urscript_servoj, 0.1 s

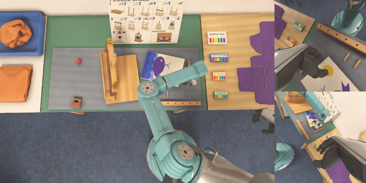R joints 95 19 -68 118 88 -99 50, 325 -20 380, -23 -26 -94, 63 70 -35, 32, tips 15 24 124, 24 71 125, 6 71 125. L joints 50 46 -62 91 60 -85 -36, 428 322 82, -14 60 -79, -21 76 62, 40, tips 15 -20 125, 24 -75 125, 7 -74 125. Torso joints 387. Base. Camera 77 421 1154, 16 8 -98, 49 -87 0
servoj([1.6589, 0.3332, -1.1848, 2.0648, 1.5407, -1.7253, 0.8764]) # right
rq_move(169) # right
set_thumb([0.015, 0.024, 0.124]) # right
set_index([0.024, 0.071, 0.125]) # right
set_middle([0.006, 0.071, 0.125]) # right
servoj([0.8765, 0.8102, -1.0774, 1.5949, 1.0441, -1.4864, -0.6340]) # left
rq_move(149) # left
set_thumb([0.015, -0.020, 0.125]) # left
set_index([0.024, -0.075, 0.125]) # left
set_middle([0.007, -0.074, 0.125]) # left
set_torso([0.387])
set_base([0.000, 0.000, 0.0000])

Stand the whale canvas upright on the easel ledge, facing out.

set_middle([0.006, 0.070, 0.125]) # right
servoj([0.8565, 0.7995, -1.0855, 1.5630, 1.0289, -1.4523, -0.6473]) # left
set_index([0.024, -0.075, 0.126]) # left
set_middle([0.006, -0.074, 0.125]) # left
